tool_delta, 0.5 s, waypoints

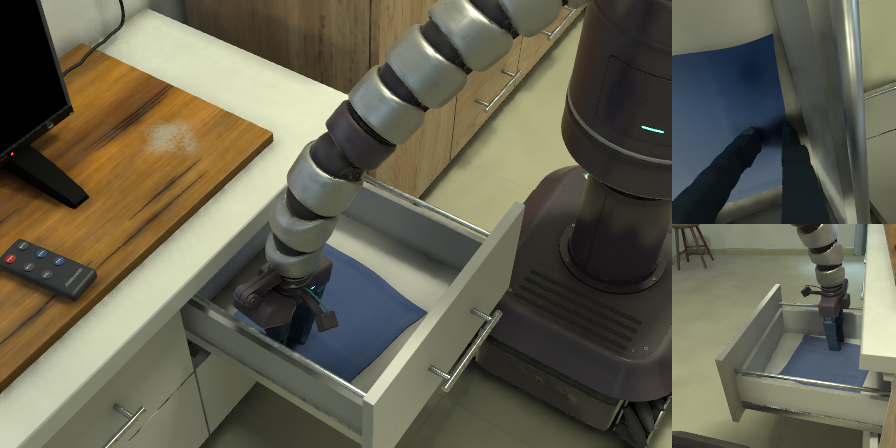R -112 1191 819, -17 99 -3, -67 -13 -73, 35. Camera 1520, -1 74 67, 100 1 0

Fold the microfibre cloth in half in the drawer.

R499480500477500500487
